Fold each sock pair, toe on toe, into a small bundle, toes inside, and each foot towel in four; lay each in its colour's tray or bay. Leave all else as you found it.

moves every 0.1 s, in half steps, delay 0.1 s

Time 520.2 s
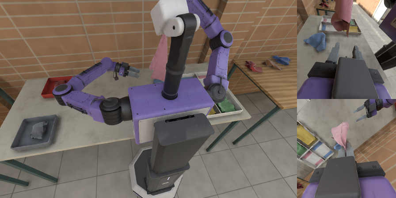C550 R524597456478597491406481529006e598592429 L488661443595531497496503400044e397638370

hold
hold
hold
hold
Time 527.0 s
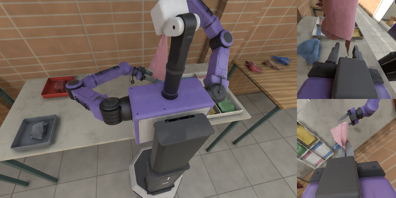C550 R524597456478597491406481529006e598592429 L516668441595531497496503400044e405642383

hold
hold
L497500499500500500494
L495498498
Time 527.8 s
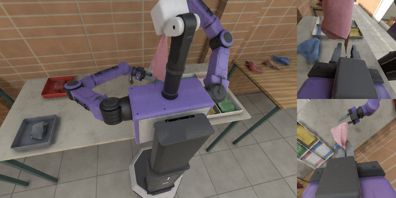C550 R524597457478597491406481529006e598592429 L514667441595531497496503400032e404642382

hold
hold
L500500500500500500492
hold
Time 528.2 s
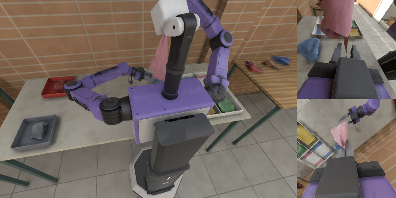C550 R524597457478597491406481529006e598592429 L514667440595531497496503400032e404642382

hold
hold
L500500500500500500492
hold
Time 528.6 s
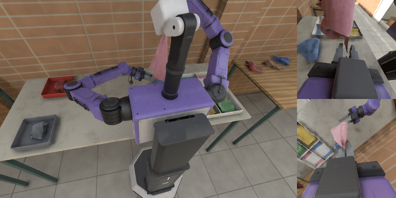C550 R524597456478597491406481529006e598592429 L514667440595531497496503400016e404642381

L500498500500500500493
hold
L500498500500500500495
hold
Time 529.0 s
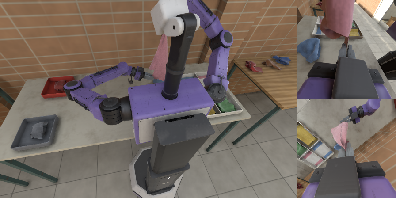C550 R524597456478597491406481529006e598592429 L514667440595531497496503400002e404642382

hold
hold
hold
hold
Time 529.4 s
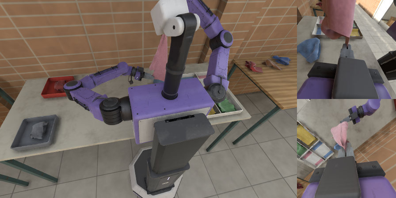C550 R524597456478597491406481529006e598592429 L514667440595531497496503400002e404642382

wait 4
R505506496499508498500 L490496496500498506500
R508510492497514497500 L479494491501496513500
R510514487497520497500 L471490488501496517500
R510516483497522497500 L468488485499496520500
R510518483498522494500 L466486486499498520500
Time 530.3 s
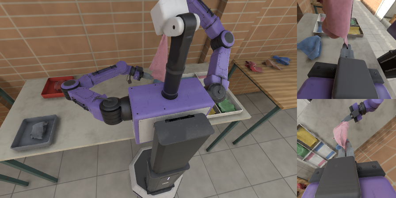C550 R525598456478597491408483535006e600592428 L511666439593536499498503400002e402638379

R513518484498522494500 L463484485499498520500
R512518482498522494500 L460482486501496519500e484472472
R511520480496522495500 L458480483501496519500
R511522480496522495500 L457482481499496518500
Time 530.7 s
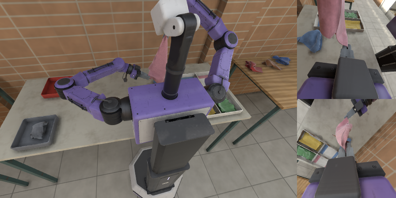C550 R527602453480598493413486548006e604592427 L505664437588547501499503400002e399632375

R511524480496522495500 L455482480499496518500
R511526480498522494500 L455486480499496520500
R511526480498524494500 L456486481499496520500
R512526482496524495500 L456488483499496520500
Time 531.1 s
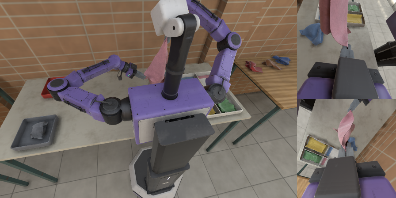C550 R529606449482598494420489559006e608593425 L497661433583556503502503400002e396627369

R514526481496522495500 L457488485499496518500
R515528483496522495500 L460488486499496520500
R515528483498522494500 L460488486499498520500
R517532482498522494500e524512495 L461490484498496522500
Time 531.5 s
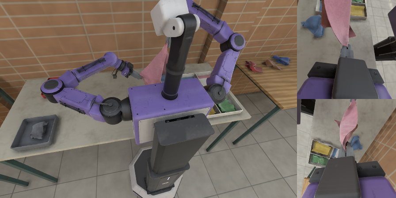C550 R531611446484599494429493570006e612593424 L489659431576565505504503400002e394624363

R518536480500520494500 L459490480497496525500
R519542477500518494500 L460490477496496528500
R519546477500518494500 L459490478497496529500
R519552477500518494500 L457490479495496530500
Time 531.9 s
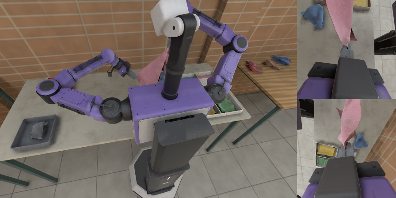C550 R534617443487599496438495578006e617595422 L482657427565575506506502400002e393621359

R516558476500520494500 L454492478495496530500
R516562476500520494500 L455492475495496530500
R516564476500520494500e523522497 L456494473497496529500
R519566477500518494500e523526499 L458492472497494529500e500492489
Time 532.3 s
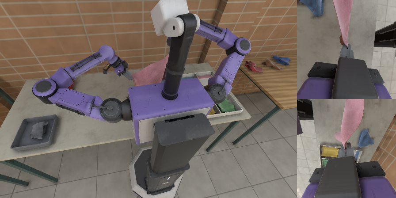C550 R537627439490599497448497585006e621598421 L474655423551586506509501400002e393618356

R519568477500518494500e523526497 L461492473495494530500
R519566479500518494500e520522496 L462492475495496530500
R518564482500518494500e517520495 L464492476495496530500
R515556483500520494500e512516497 L467492479495496530500
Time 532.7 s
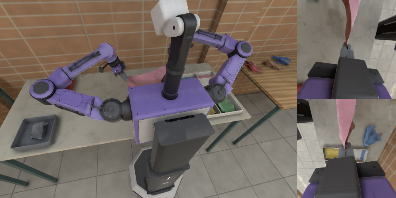C550 R540639435494600498458499591006e625602420 L467654419535594505512501401002e393616354

R512550482500520494500 L471494482495496530500
R508542484500518494500 L477496486495496530500
R506534489500518494500 L480498489497496529500
R505524491500518494500 L485498491497494529500
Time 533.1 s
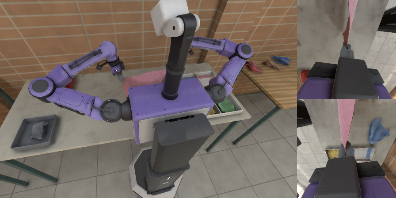C550 R542649432498600498470501595006e627605420 L461653415515599503514501401002e394611355

R504516494501518493500 L490498491496494528500
R503508497500512496500 L496498495498496520500
hold
R502500499500502500500 L500500500
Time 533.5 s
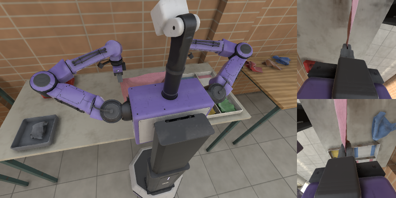C550 R543652431501600499478501598006e627604420 L459653414501600502517501401002e396608358

hold
R499500498
hold
hold
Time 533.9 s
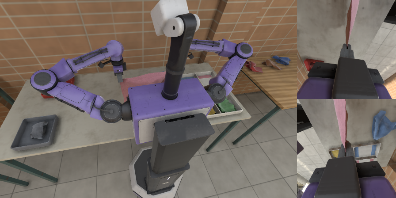C550 R543652431501600499479501598006e627604420 L459653414499600501517502401002e396607358

hold
hold
hold
hold
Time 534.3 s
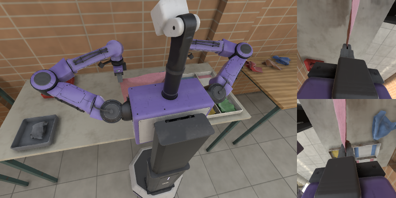C550 R543652431501600499479501598006e627604420 L459653414500600501517502401002e396607358

hold
hold
hold
hold
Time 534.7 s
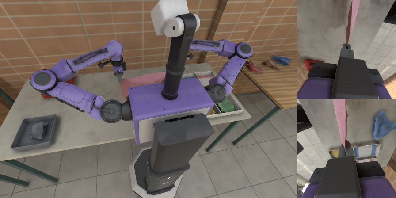C550 R543652431501600499479501598006e627604420 L459653414500600501517502401002e396607358

hold
hold
hold
hold
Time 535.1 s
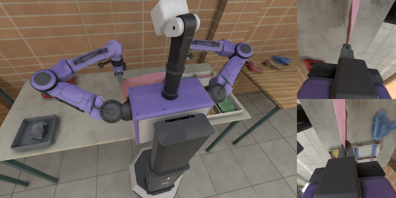C550 R543652431501600499479501598006e627604420 L459653414500600502517502401002e396607358

hold
hold
hold
hold
